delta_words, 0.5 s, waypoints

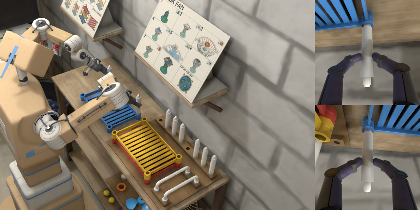R -48 1408 1533, 52 73 45, -65 0 76, 18, tips 0 -17 146, 0 17 146. L -222 1408 1778, 61 73 31, -48 3 88, 16, tips 0 16 145, 0 -17 146. Base. Camera 1528, 3 68 73, 100 -4 0

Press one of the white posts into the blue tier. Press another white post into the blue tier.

R down 14 near 1 tipaway 1 tipright 1 close 15t500514494i500479491 L left 1 down 14 close 15t500472485i500543470
